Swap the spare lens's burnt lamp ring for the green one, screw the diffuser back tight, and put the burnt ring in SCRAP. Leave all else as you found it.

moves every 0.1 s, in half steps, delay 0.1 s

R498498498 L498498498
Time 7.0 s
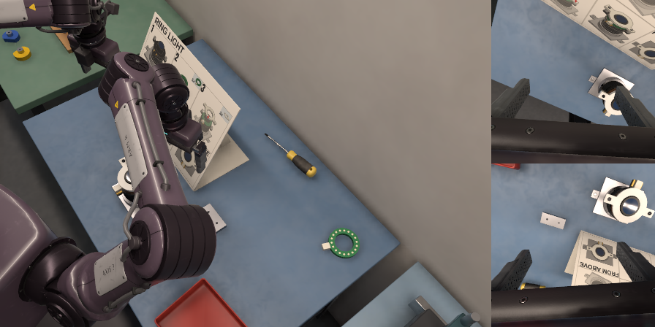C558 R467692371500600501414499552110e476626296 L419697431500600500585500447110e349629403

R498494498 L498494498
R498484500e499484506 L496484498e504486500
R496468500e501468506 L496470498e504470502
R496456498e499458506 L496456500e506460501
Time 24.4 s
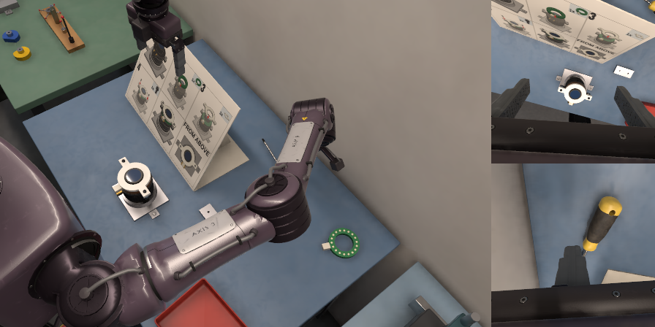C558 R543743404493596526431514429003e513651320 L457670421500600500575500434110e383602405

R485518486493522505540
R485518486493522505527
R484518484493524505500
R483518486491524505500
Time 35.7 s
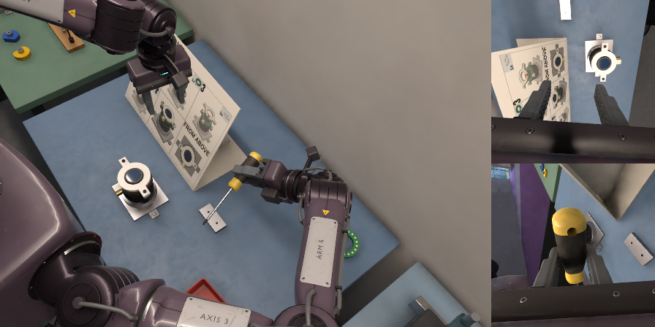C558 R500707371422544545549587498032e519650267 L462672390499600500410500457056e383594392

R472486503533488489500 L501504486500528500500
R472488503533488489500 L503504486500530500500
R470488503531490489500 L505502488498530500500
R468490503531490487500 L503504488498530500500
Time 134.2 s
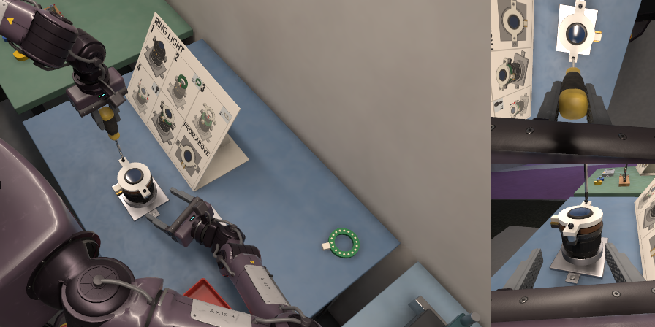C558 R452739368422522558560499580080e519671270 L426696398500600501416500446029e355609416

L496498500500606500500e499488488
L498498500500604500500e500498496
L498498498500604500500
L498498498500604500500
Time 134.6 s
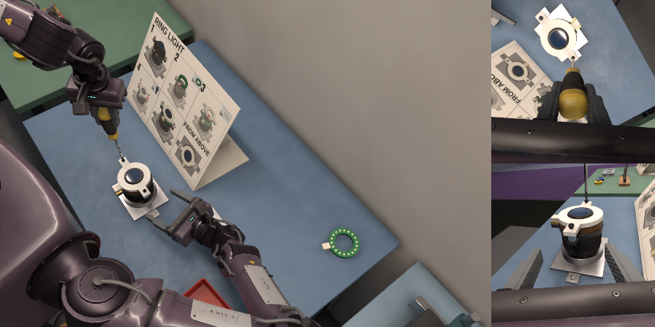C558 R451740368422522558560499580080e519671270 L426696398500600500403500523029e354607414

L498498498500606498500
L496500498500606500500e503504506
L496500500500604500500
L498498500500604500500
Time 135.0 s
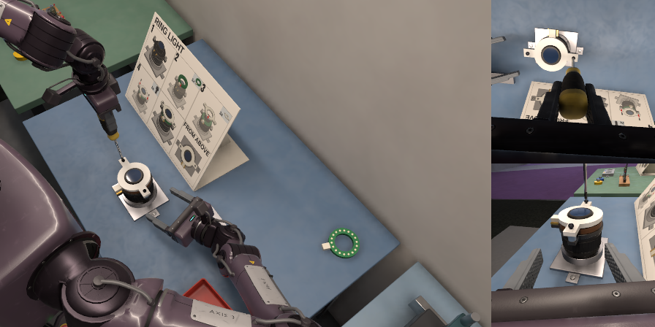C558 R451739368422522559560499580080e519671270 L426696397500600500449500586029e354607414

L498498498500606500500
L498498498500606500500e504502502
L498498498500604500500
L498500500500604500500
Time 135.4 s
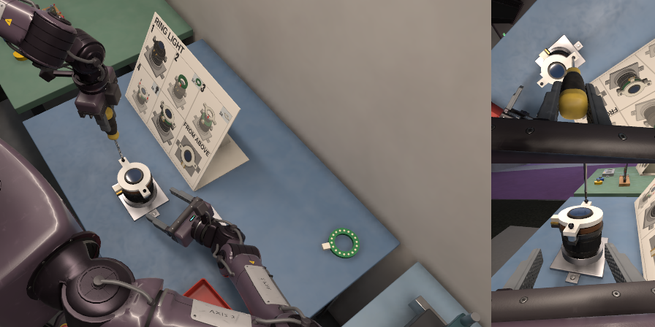C558 R451739368422522558560499580080e519671270 L426696397500600500526500597029e354607414

L498500500500600500500
L496498500500574500500
L496498500500544500500
L496504500500520500500
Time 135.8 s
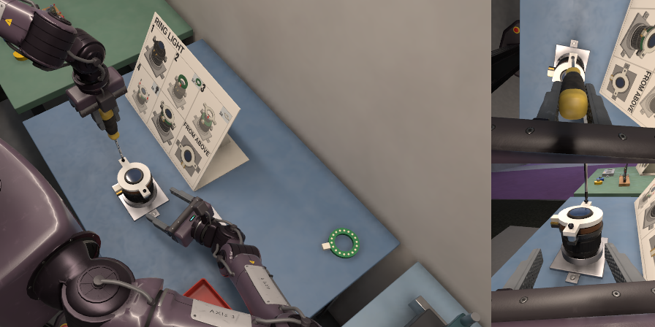C558 R452739368422522558560499580080e519671270 L426696397500600500578500562029e354606413

L496510500500506500500
L496510500
L498508500500500500500
L498510500
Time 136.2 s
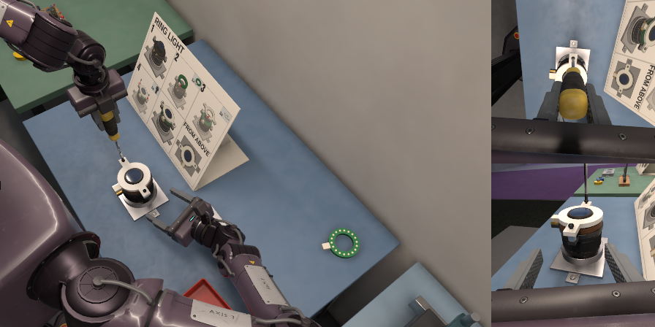C558 R451739368422522559560499580080e519671270 L426697397500600500582500558029e354606413

hold
hold
L496510500500478498500
L496508500500452498500
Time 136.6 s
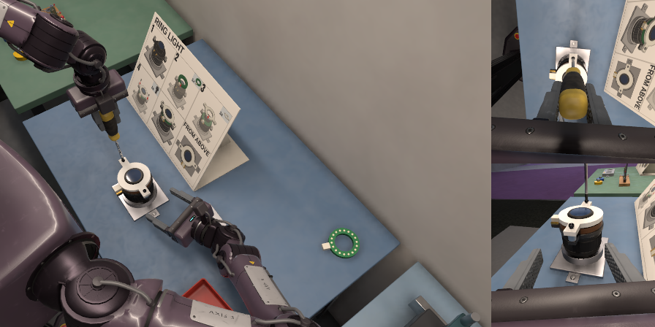C558 R452740368422522559560499580080e519671270 L426697397500600500578500563029e354606414

L498510500500426498500
L498510500498406500500
L498510500498398498500e505514513
L498510500500396498500e503512510
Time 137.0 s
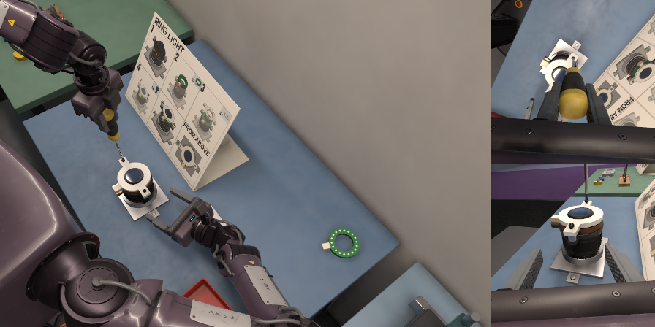C558 R451739368422522558560499580080e519671270 L426697397500600500534500594029e355608415

L498510500500394498500e503514512
L498510500500394498500e503516514
L498510500498396498500e503516514
L498510502498394498500e501516514
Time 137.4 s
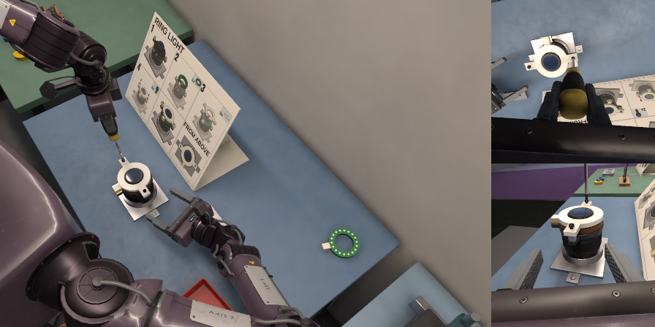C558 R451739368422522559560499580080e519671270 L426697398500600500449500586029e356610417

L498508500500394498500e503516514
L498510500500394498500e503516512
L498510500500396498500e500500500
L498510498500394498500e498496498
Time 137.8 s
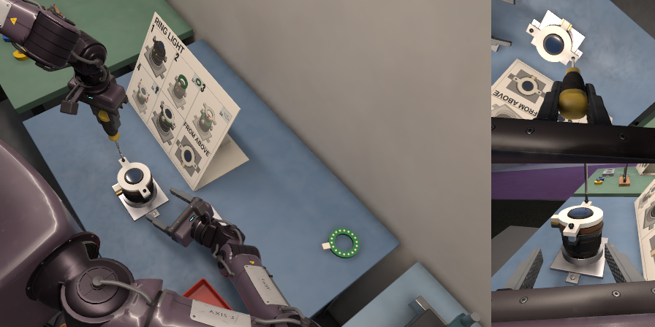C558 R451739368422522558560499580080e519671270 L426697398500600500406500534029e356612419

L496510498500394498500e501506506
L496510500500396498500e501514512
L498510500498396498500e499512508
L498510500498394498500e498498498
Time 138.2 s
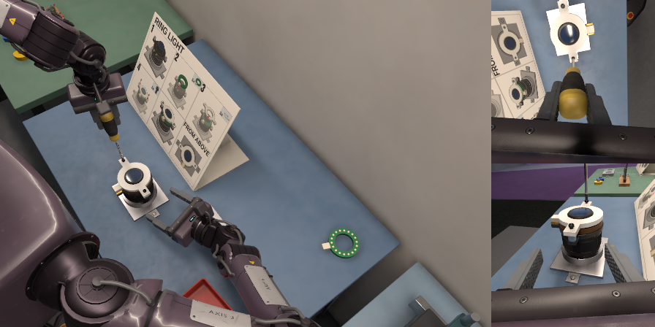C558 R451740368422522558560499580080e519671270 L426697398500600501414500449029e356612419

L498510500500394498500
L498510498500396498500e503510508
L498510500500396498500e503514510
L498508500498394498500e500504502
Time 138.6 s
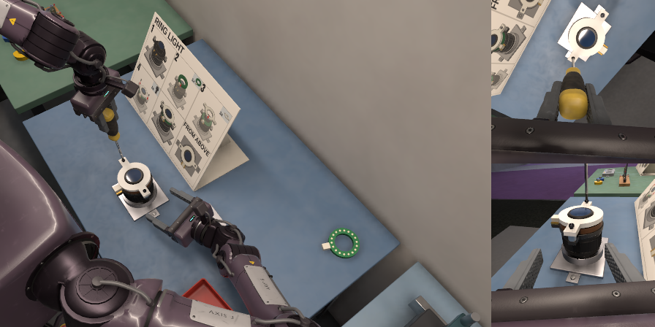C558 R451739368422522559560499580080e519671270 L426697397499600501466501406029e356612419

L498508500498394498500e496496496
L498508498500398498500e500502502
L496508498500416498500e501510508
L496508498500440498500e499510508
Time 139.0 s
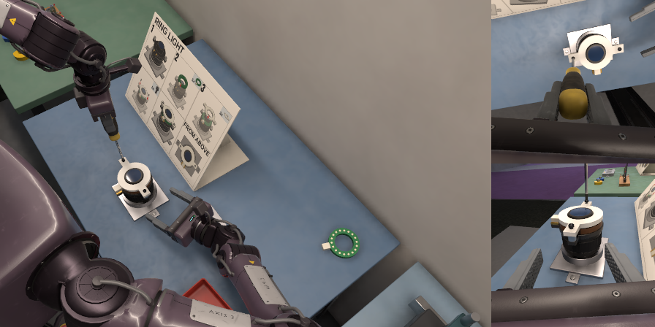C558 R451739368422522558560499580080e519671270 L426697397499600501540501408029e356611418

L498504500498468498500
L498500500
L498496500
L498492498500498498500
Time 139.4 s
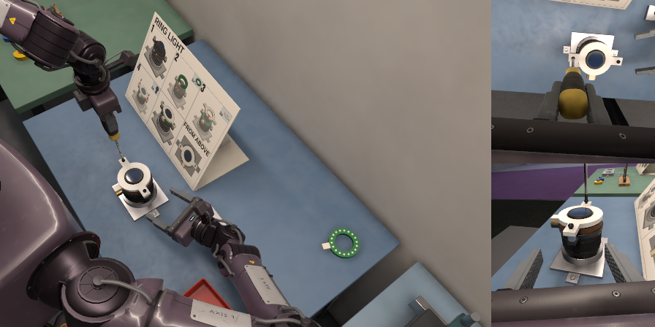C558 R452739368422522558560499580080e519671270 L426697397500600500557500418029e355612419

L498490498
L498494498
hold
hold
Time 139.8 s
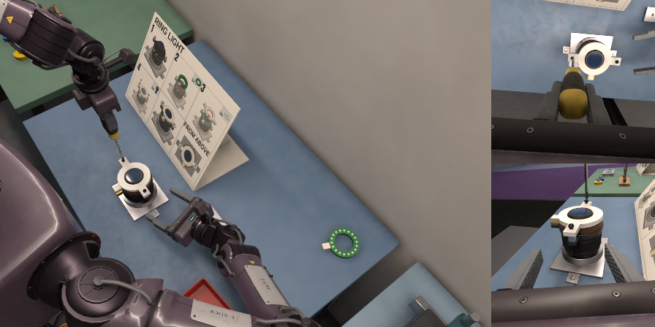C558 R451739368422522559560499580080e519671270 L426696397500600500558500418029e355612419

R498494500498498496522 L494490501
R496486498495498491500 L489478507
R496480498490496485500 L482476516500502500500e477486486
R494476495486494480500 L475480528e470484481
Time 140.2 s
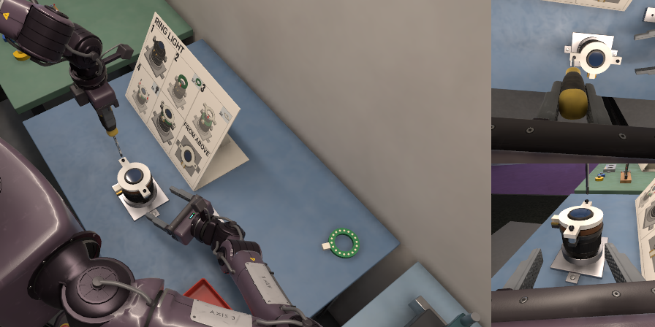C558 R451737368423529556558499581088e519668268 L424693399500600500557500418029e351611417

R496472498484494478500 L468486537500504500500e463496488
R498470500484494476500 L463492544e462510496
R496472504485492474500 L461496546500504500500e464514500
R492476503485492474500 L461498544502504500500
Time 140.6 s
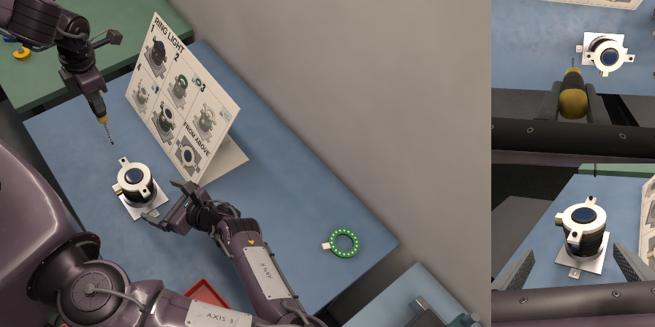C558 R451731368427549548554498584102e520661269 L417691408500600499555499416029e342612416

R489480505485492474500 L461498544502504500500
R487484505487492474500 L463496544500506500500
R485488509489492475500 L463498544
R483490512489490475500e505460571 L463500544502504502500e476512498
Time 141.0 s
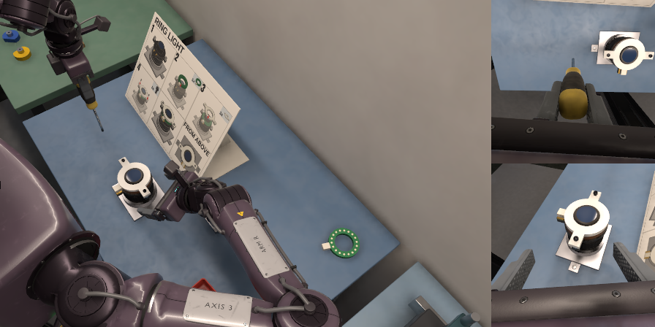C558 R449728370436567538549497587102e521654277 L409691418501600499552499415029e334617416

R482492516487490474500 L465498545502506502500e479502490
R482494518487490474500 L465498545e479498488
R482492518489490475500 L466498541500504500500e481496486
R482490518491490475500 L468498537e483494486
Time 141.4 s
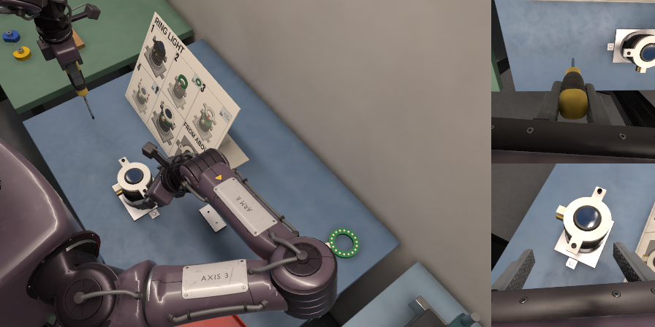C558 R445727373446579527542497591102e521647291 L402691427500600500549500413029e330618414

R482492514489490475500 L475496528502502500500e491496491
R482492514489490475500 L482498518502502500500e494496495
R482492514489490473500 L491498509e500496498
R482492514489490473500
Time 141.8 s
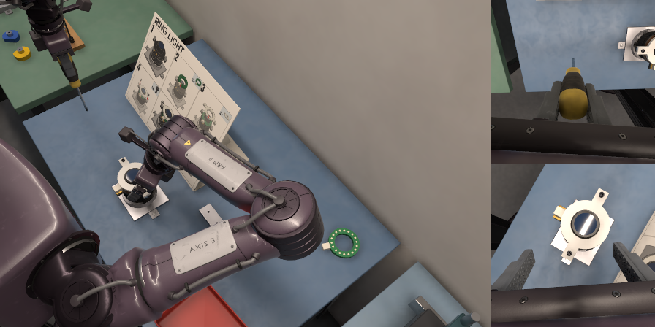C558 R441725378463592515533498594102e513635313 L397691434500600500548500412029e326617412

R482500514491490475500
R484506514493488475500
R484514514493488473500 L501498494
R482520516493488473500
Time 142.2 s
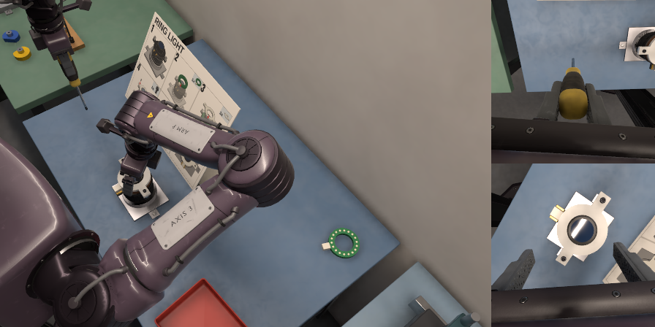C558 R438726381479597507526498597102e504630325 L397690434500600500548500412029e327617412

R482524516493490475500
R484524514494490477500
R489520511498492484500 L500498496
R493514505499494488500 L500498496500502500500
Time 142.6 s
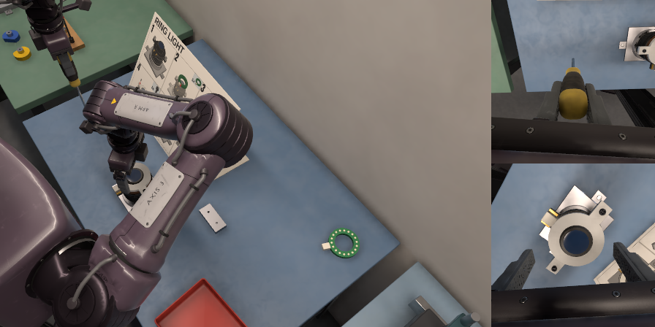C558 R434732386497600501518500598102e487627342 L397691434500600500548500412029e327617412

R496506500499496494500
hold
R500500498
hold
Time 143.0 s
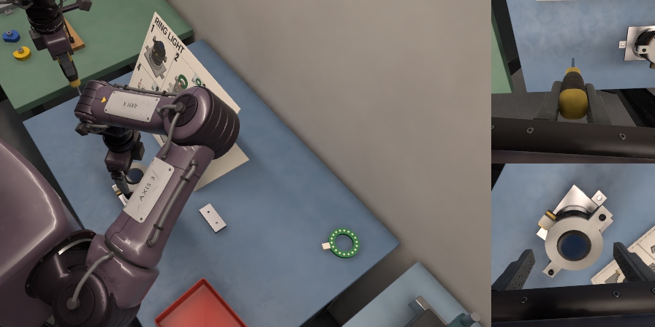C558 R433733386500600500516500599102e484627343 L397691434500600500547500412029e327617412

hold
hold
R500498496 L501496494
R503498494 L503496492
hold
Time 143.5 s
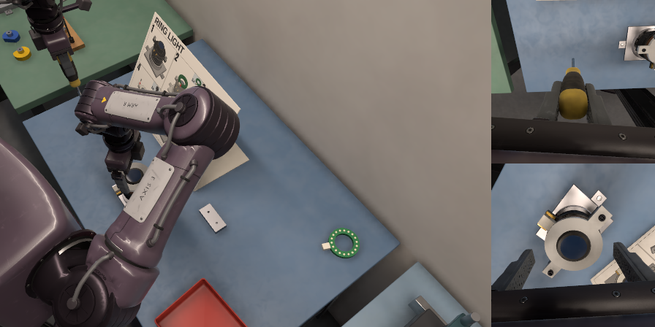C558 R433733386500600500516500599102e484627343 L397690434500600500547500412029e327617412

hold
hold
hold
R500502496500500498495
R500506496
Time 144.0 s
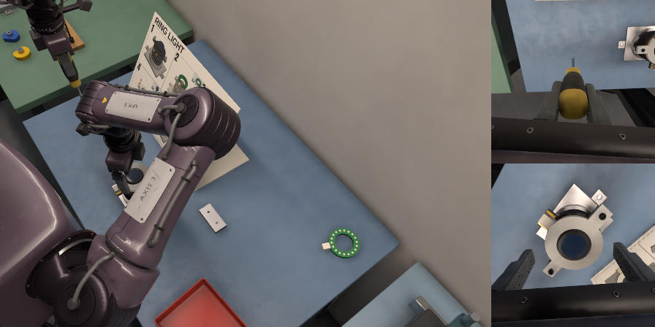C558 R434733386500600500516500599102e484627343 L398690433500600500547500412029e327617412

R500510498
R500512498
R502514498500500502497
R500514498
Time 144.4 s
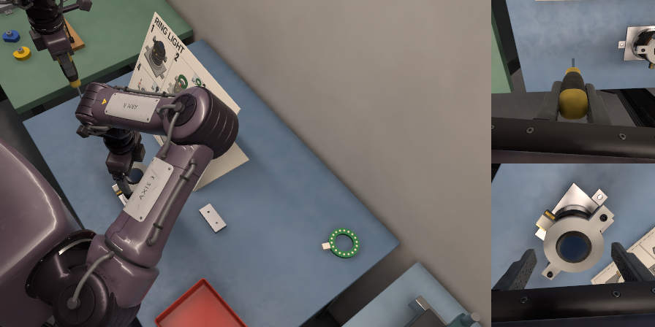C558 R434735386501600500516500599097e484628344 L398690433500600500547500412029e327617412

R500514498502500500500
R498512498
R498510498
R500506498
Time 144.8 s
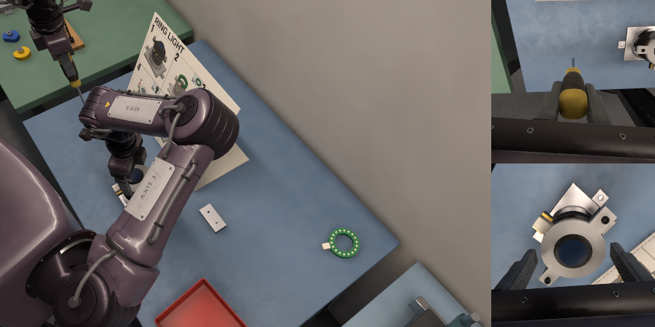C558 R433738386500600501516499599094e484631345 L398690433500600500547500412029e327617412

hold
R500500496
R500500496500500500495
hold
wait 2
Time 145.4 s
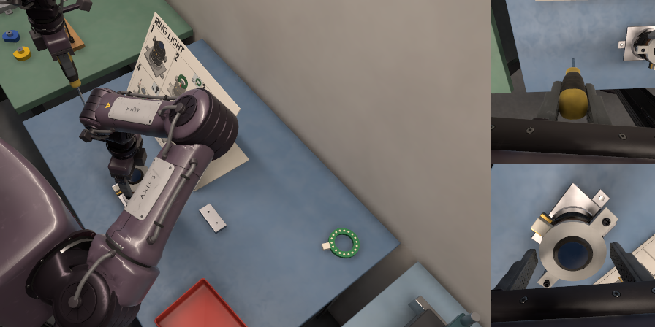C558 R434739386501600500516500599094e484631346 L398690433500600500547500412029e327617412

hold
R500498496500500500495
hold
R500498498500500500495
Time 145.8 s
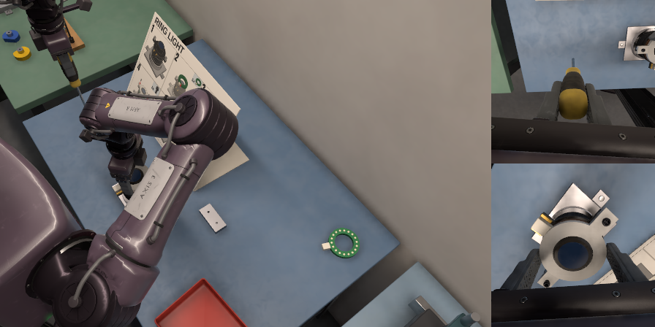C558 R434739386501600500516500599084e484631346 L398690433500600500547500412029e327617412

hold
R500500496500500500495
hold
R500498496500500500495
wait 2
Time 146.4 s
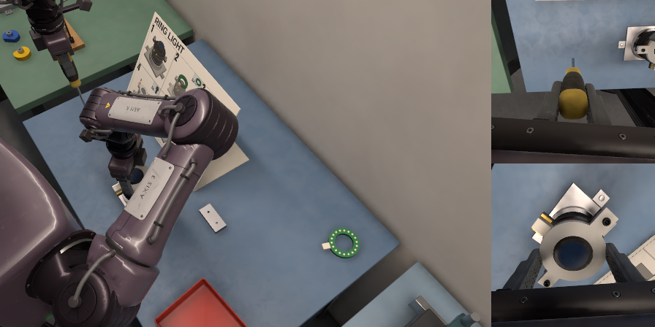C558 R434739386501600500516500599080e484631346 L398690433500600500547500412029e327617412

hold
R500496498
R500494498
R500492496
R500492496
R500492496
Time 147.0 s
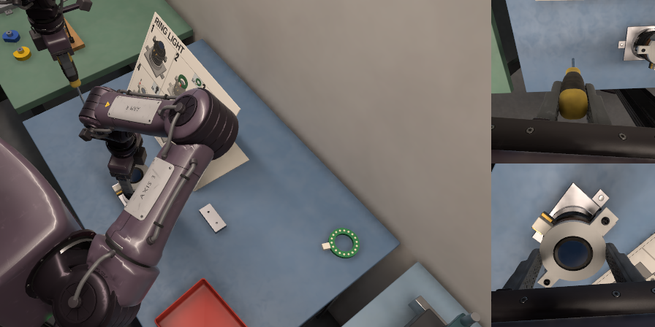C558 R434738386501600500516500599080e484631345 L398690433500600500547500412029e327617412

hold
hold
R500498498
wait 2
R500490498
R500480496
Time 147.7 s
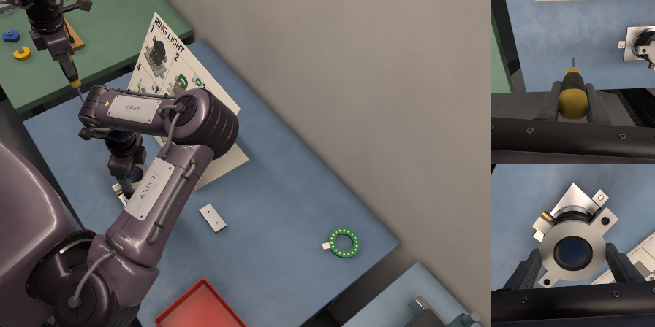C558 R434737386501600500516500599080e484630345 L398690433500600500547500412029e327617412

R503470492
R509466487
R521474476
R530486467 L500498496
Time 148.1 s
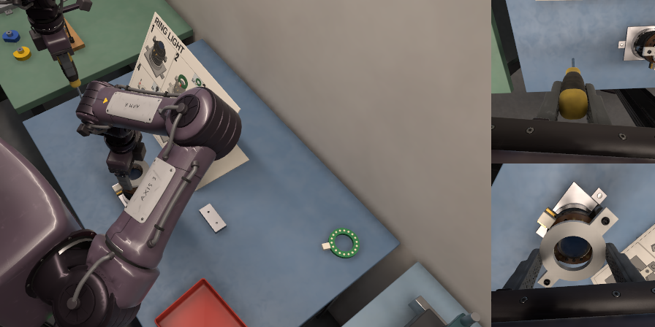C558 R435732385501600500516500599080e485627342 L398690433500600500547500412029e327617412

R534494461
R534498461
R534500461
R534500461
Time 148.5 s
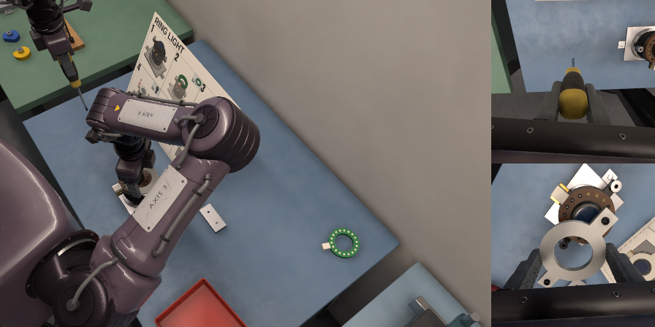C558 R443730377500600500516500599080e494625334 L398690433500600500547500412029e327617412

R534500461e526492466
R534502463e524492466
R536502464
R536500464
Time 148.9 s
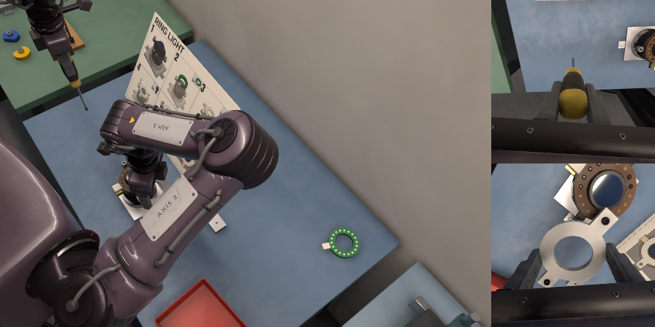C558 R450731369500600500516500599080e500623326 L398691433500600500547500412029e327617412

R534502463
R532508463
R530512465
R530516467
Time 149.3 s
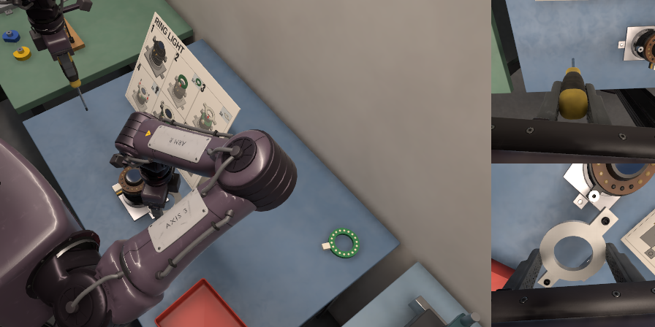C558 R457732363500600500516500599080e504624320 L398690433500600500547500412029e327617412

R528520467
R528522467
R528522465
R530524467
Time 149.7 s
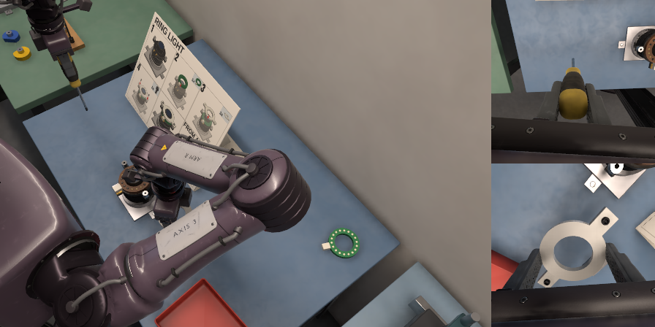C558 R463736356500600500516500599080e509626313 L398690433500600500547500412029e327617412

R527528473
R522532478
R514538485e521544494
R507544493e522560500
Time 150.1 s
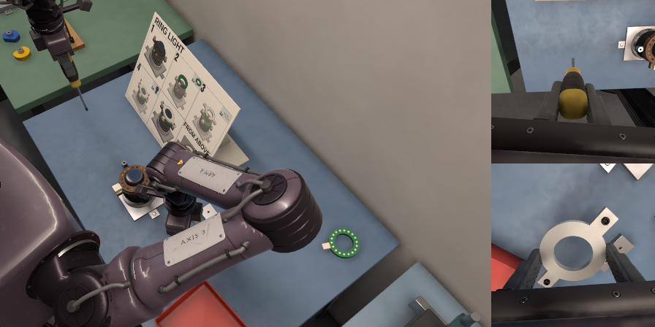C558 R469742351500600500516500599080e513630308 L398690433500600500547500412029e327617412

R502546496e517560506
R500546498e509548513
R500542498e507544509
R500538498e508548503
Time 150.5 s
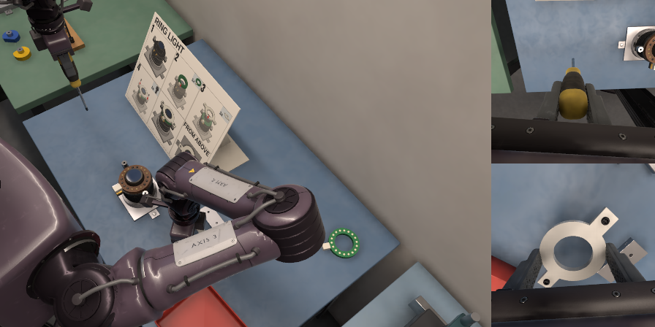C558 R470754350501600500516500599080e517645310 L398690433500600500547500412029e327617412

R500530498e506538501
R501524494e502518504
R500516496e502508502
R500510498
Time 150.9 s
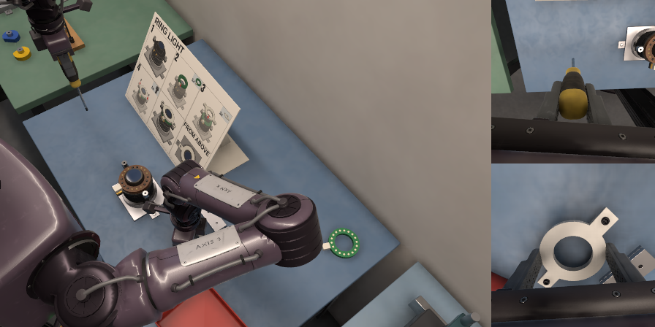C558 R470760350501600500516500599080e518650310 L398690433500600500547500412029e327617412

R498506500
R498504500
R500502500
R500500498
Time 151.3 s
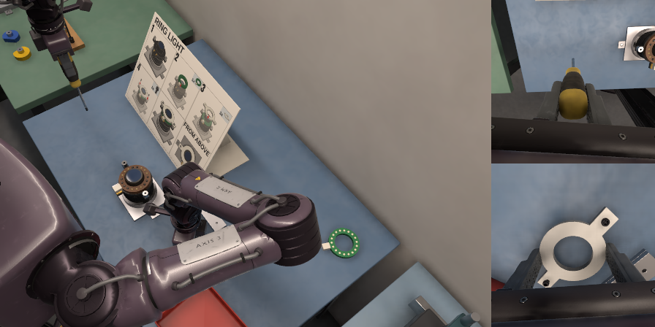C558 R470762350501600500516500599080e518651311 L398690433500600500547500412029e327617412

hold
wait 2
R498500498500500500520
hold
hold
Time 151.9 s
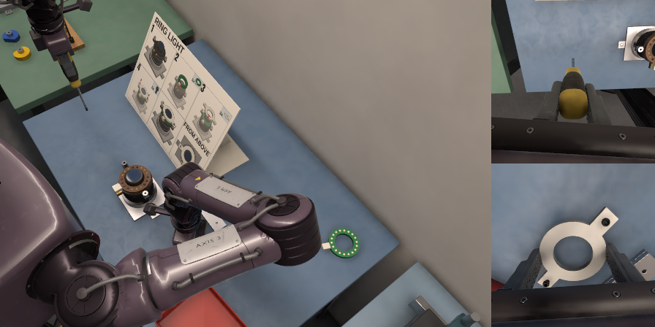C558 R470762350501600500516500599080e517651311 L398690433500600500547500412029e327617412

hold
hold
hold
hold
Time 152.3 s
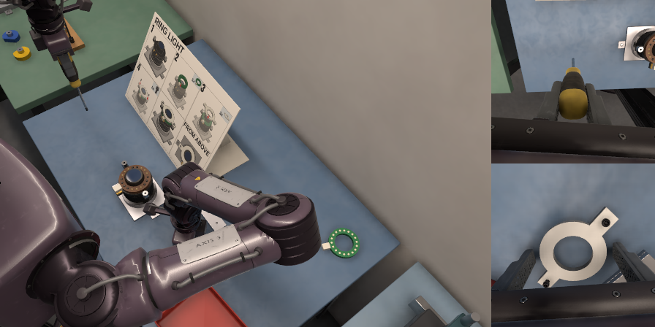C558 R470762350501600500516500599100e517651311 L398690433500600500547500412029e327617412

hold
R500486500
R500470500
R500454500
R500444498
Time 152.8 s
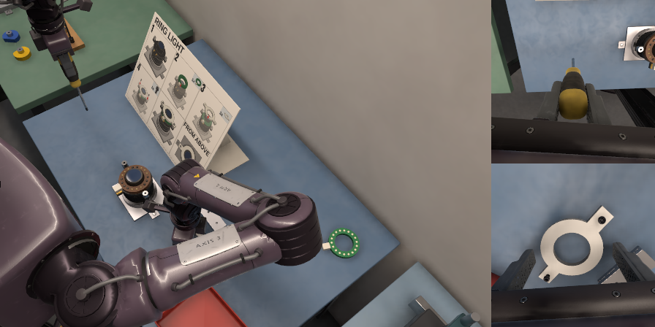C558 R470756350501600500516500599100e518648310 L398690433500600500547500412029e327617412

R500434498
R498432498
R487436507
R476444520
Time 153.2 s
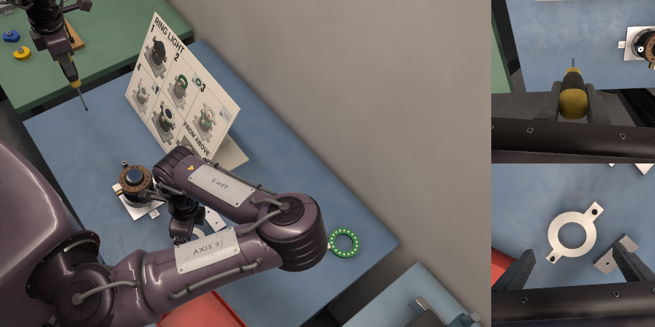C558 R469742351501600500516500599100e517640306 L398690433500600500547500412029e327617412

R464456534500500500500
R457464544e472476553
R453470545e468480559
R451472545e468486557
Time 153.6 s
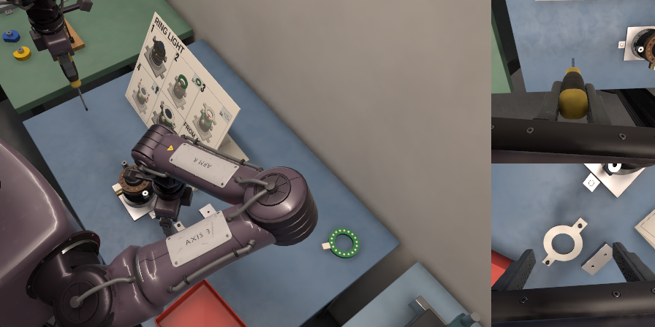C558 R462735359501600500516500599100e513636313 L398691433500600500547500412029e327617412

R451484543e468492557
R451496543
R449502545
R449502545
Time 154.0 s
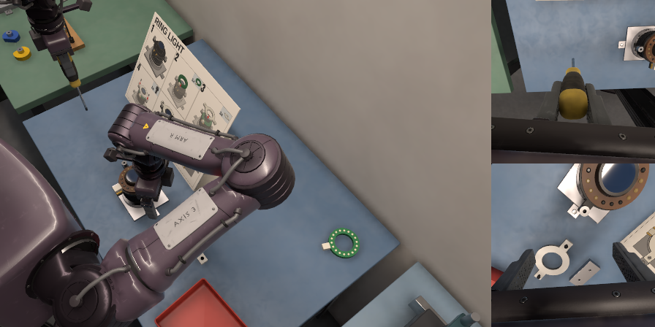C558 R451732369501600500516500599100e505633326 L398690433500600500547500412029e327617412

R451502545
R453502543
R456504540
R460506536
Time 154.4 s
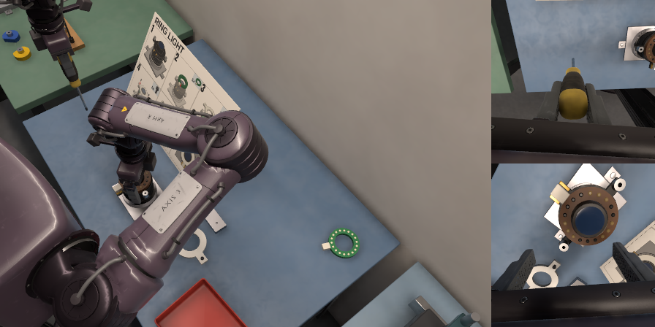C558 R440733380501600500516500599100e496635338 L398691433500600500547500412029e327617412

R469512527
R480516518
R491512509
hold
